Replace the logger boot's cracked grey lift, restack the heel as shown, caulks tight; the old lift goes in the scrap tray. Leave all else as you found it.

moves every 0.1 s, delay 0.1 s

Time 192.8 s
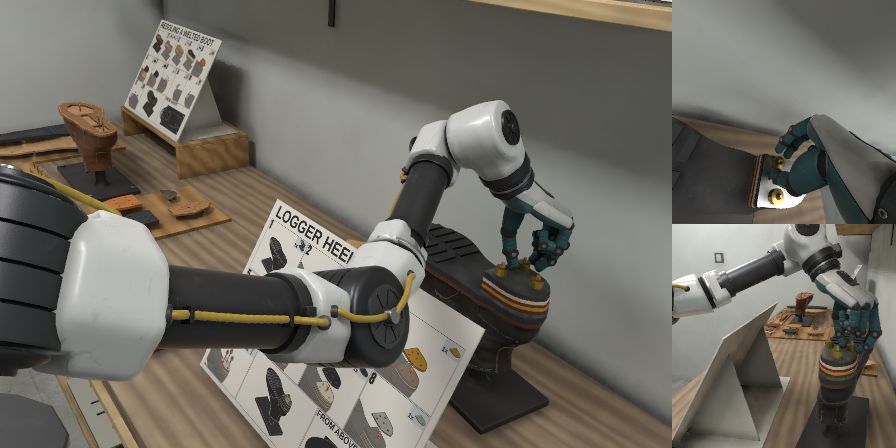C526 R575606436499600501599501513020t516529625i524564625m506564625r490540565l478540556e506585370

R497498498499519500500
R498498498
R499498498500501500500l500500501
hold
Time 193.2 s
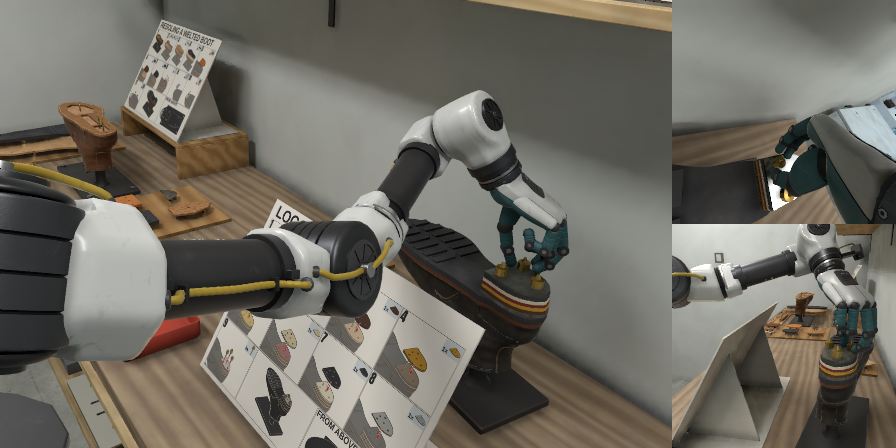C526 R575606436500600500598500481020t515529624i523564625m506564625r490540566l479540558e502578378

Rt500502500m500499500
Rt500505500i500496500m500495500
R498498498500499500500t500505500
R498498498500498500500t500501500i500495500m500495500
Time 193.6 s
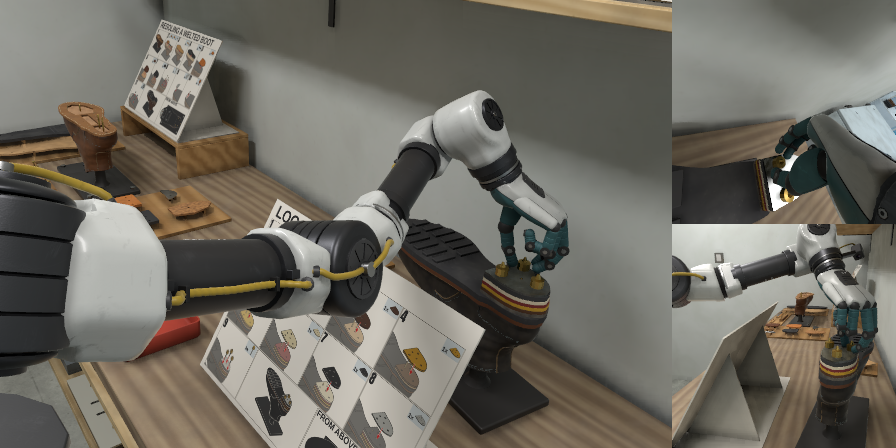C526 R575606436500600500598500481018t515530625i523564625m506563625r490540566l478540559e502578378

R499498498500497500500i500495500m500496500
R499498498500496500500t500506498i500499499m500498499
R499499498500494500500t501512497i499498499m500497498r500500497l501500498
R498499498500487500500t501516495i499497498m500496497
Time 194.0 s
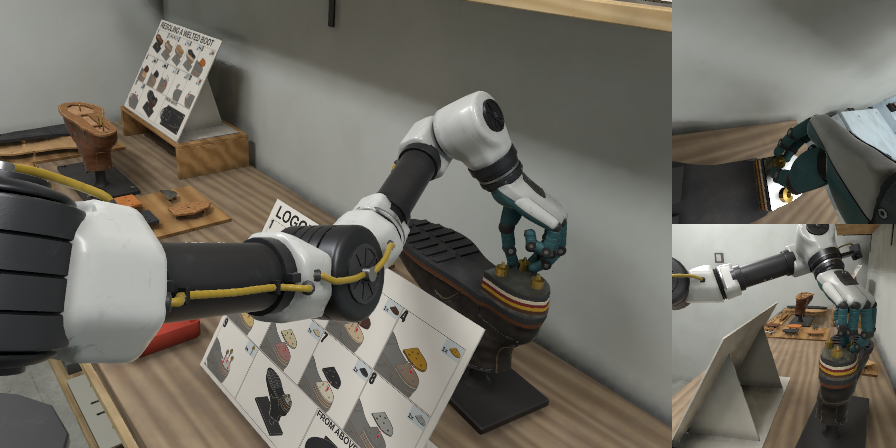C526 R575606436500600500599500485012t515531625i524559625m506559626r490540566l478540559e502579377

R499498498500478500500t501514496m500496498r500500497l501501497
R500498498500466500500t500513496i499495498m500495498r500500497
R500498498500457500500l501500498
R500497498501452500500r500500497l500500498
